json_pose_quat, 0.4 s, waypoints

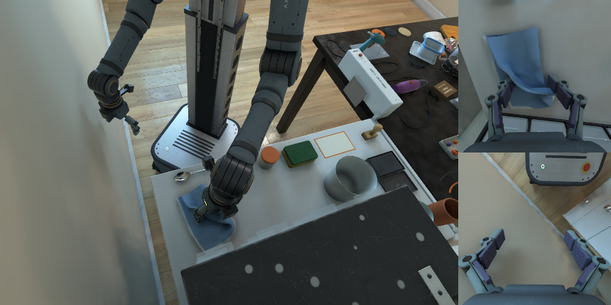R 314 -154 654, 0 0 -100, 0 100 0, 106. L 488 302 817, 6 -5 -100, -76 64 -8, 72. Camera 655 334 1450, -48 -10 -87, -42 90 13
{"right": {"position": [0.314, -0.154, 0.654], "rotation": [0.001, 0.000, -1.000, 0.001], "gripper": 0.106}, "left": {"position": [0.488, 0.302, 0.817], "rotation": [0.016, -0.423, 0.905, -0.035], "gripper": 0.072}}

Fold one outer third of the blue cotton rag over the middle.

{"right": {"rotation": [0.000, 0.000, -1.000, 0.000]}, "left": {"position": [0.495, 0.297, 0.813], "rotation": [0.014, -0.423, 0.906, -0.035], "gripper": 0.085}}
